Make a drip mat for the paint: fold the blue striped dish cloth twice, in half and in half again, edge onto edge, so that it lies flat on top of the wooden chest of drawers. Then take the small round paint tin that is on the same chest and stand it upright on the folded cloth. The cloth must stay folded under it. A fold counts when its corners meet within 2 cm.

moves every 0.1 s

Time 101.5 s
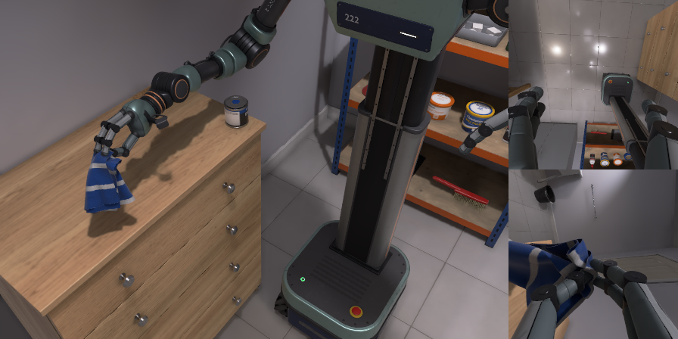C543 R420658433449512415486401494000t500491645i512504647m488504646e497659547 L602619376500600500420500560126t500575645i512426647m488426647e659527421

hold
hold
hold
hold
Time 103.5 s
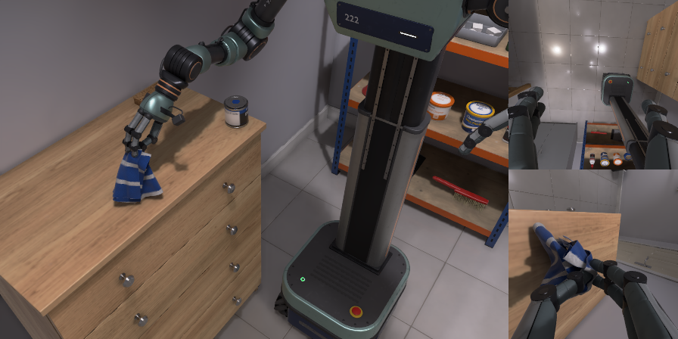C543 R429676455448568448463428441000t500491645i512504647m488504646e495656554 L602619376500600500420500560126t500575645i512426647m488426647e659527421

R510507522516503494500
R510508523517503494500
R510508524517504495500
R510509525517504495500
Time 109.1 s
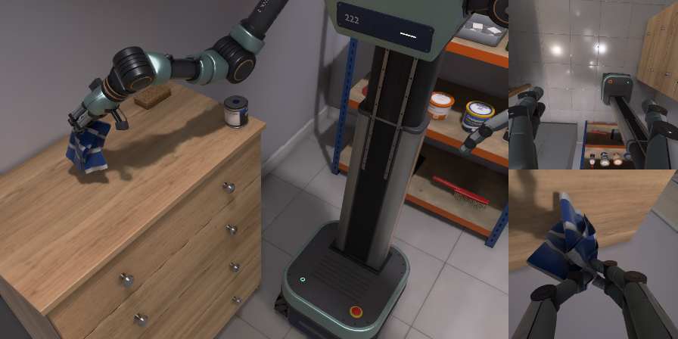C543 R397666464430570510455468417000t500491645i512504647m488504646e487650514 L602619376500600500420500560126t500575645i512426647m488426647e659527421

R503523519497499503500
R504524521497499503500
R506523521496498503500
R507522521496498502500
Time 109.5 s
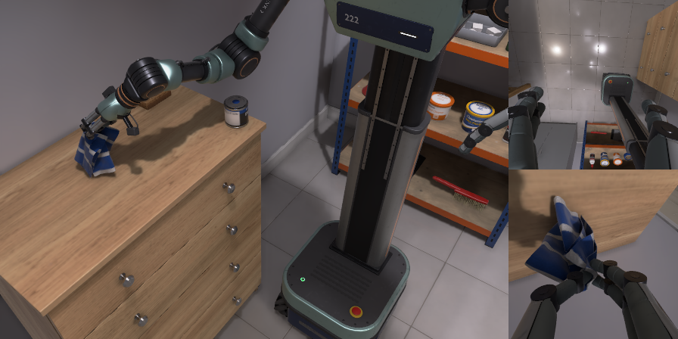C543 R399676472426567505459461418000t500491645i512504647m488504646e490656528 L602619377500600500420500560126t500575645i512426647m488426647e660527421

R509520521496498500500
R511519521495498499500
R514519521494498498500
R516518522494498498500
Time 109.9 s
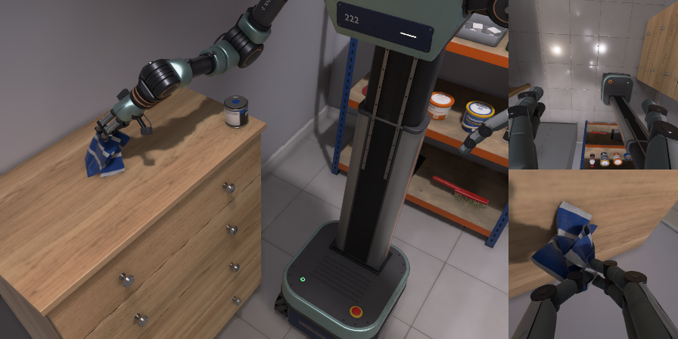C543 R404685481428569498460456419000t500491645i512504647m488504646e492657544 L602619376500600500420500560126t500575645i512426647m488426647e659527421

R517515521495498497500
R519515520495497496500
R521514517495498496500
R523513515495498496500
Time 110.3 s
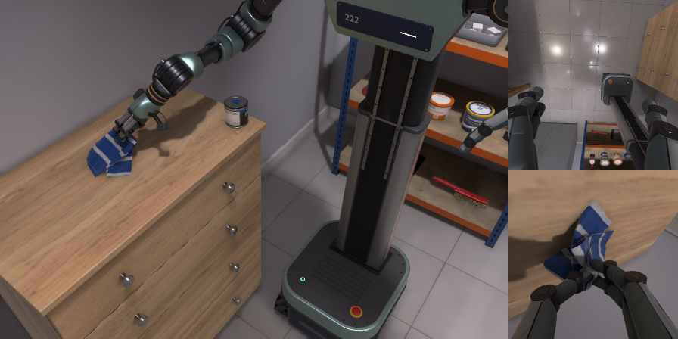C543 R412692489432572490461452422000t500491645i512504647m488504646e493653561 L602619377500600500420500560126t500575645i512426647m488426647e659527421

R524511514496498495500
R525510513497498495500
R527510512497499495500
R527509511497499495500
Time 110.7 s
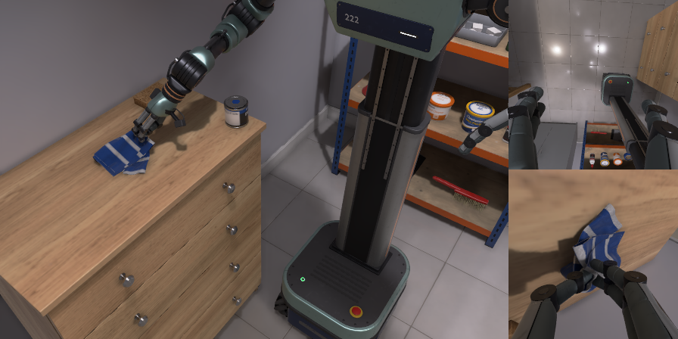C543 R423697494437576485459451423000t500491645i512504647m488504646e495648573 L602619376500600500420500560126t500575645i512426647m488426647e659527421

R528508511497498495500
R529507510497498495500
R526506508497499495500
R522506507498499496500
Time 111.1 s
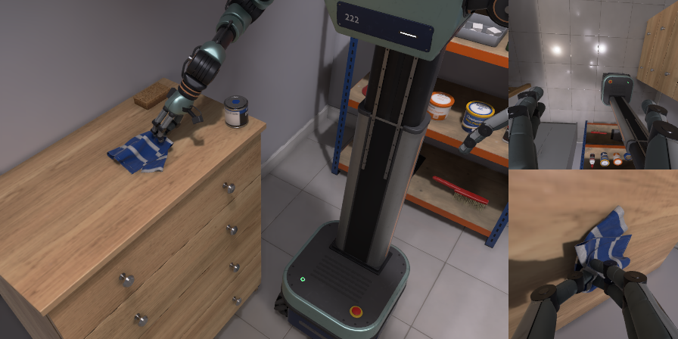C543 R435700498443580480457451424000t500491645i512504647m488504646e496642582 L602619377500600500420500560126t500575645i512426647m488426647e659527421

R512503504
R504500502499500499500
hold
hold
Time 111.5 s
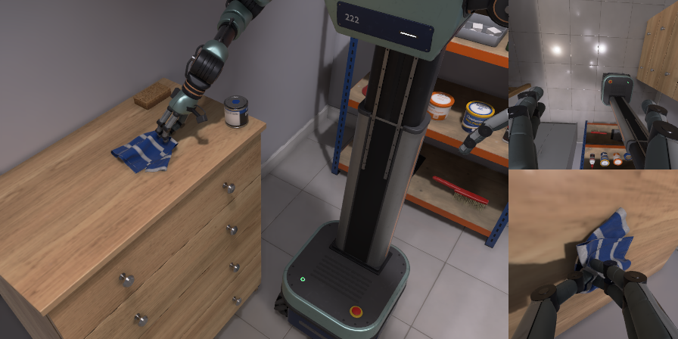C543 R437701498444580479457450425000t500491645i512504647m488504646e496640584 L602619376500600500420500560126t500575645i512426647m488426647e659527421

R505500500498494500500
R510501499495487500500
R512502499494485499500
R512501499494485498500
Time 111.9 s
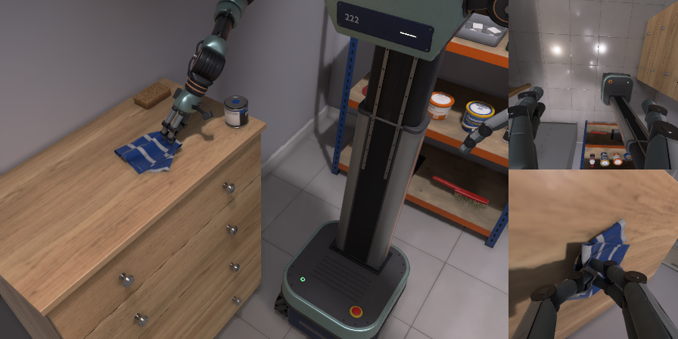C543 R441702497450579465470446422000t500491645i512504647m488504646e492631589 L602619377500600500420500560126t500575645i512426647m488426647e659527421

R512501498494484498500
R511502498494485498500
R512502498494485497500
R512501498494484497500
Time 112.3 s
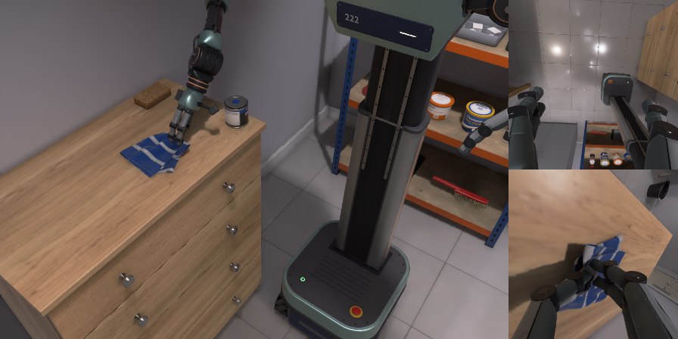C543 R446703496463577448486440422000t500491645i512504647m488504646e483616591 L602619376500600500420500560126t500575645i512426647m488426647e659527421

R512501498494485497500
R511501499495487497500
R507499500497492498500
hold
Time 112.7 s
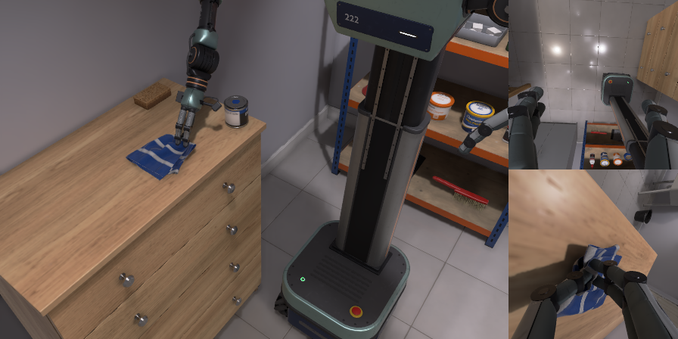C543 R449703495475574438496435424000t500491645i512504647m488504646e478608590 L602619377500600500420500560126t500575645i512426647m488426647e659527421

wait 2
R501499501
hold
R502501502
R503502504
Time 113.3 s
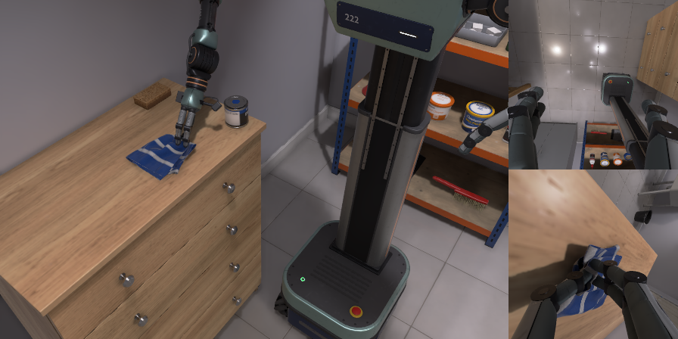C543 R450704495475575438496435424000t500491645i512504647m488504646e479608590 L602619376500600500420500560126t500575645i512426647m488426647e659527421

R504503505
R504503504
hold
R501499501
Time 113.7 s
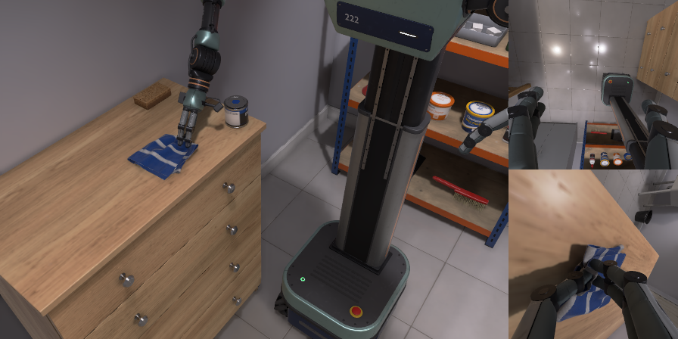C543 R451705497474574438496435424000t500491645i512504647m488504646e480610591 L602619377500600500420500560126t500575645i512426647m488426647e659527421

hold
R501499501
hold
hold
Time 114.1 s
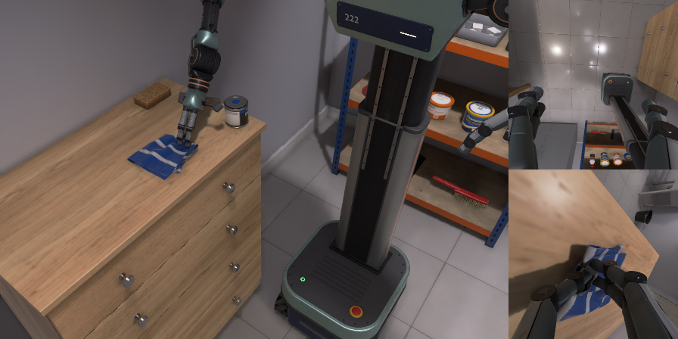C543 R450705497475575438496435424000t500491645i512504647m488504646e480610591 L602619376500600500420500560126t500575645i512426647m488426647e659527421

hold
hold
R502498501
R502498500
hold
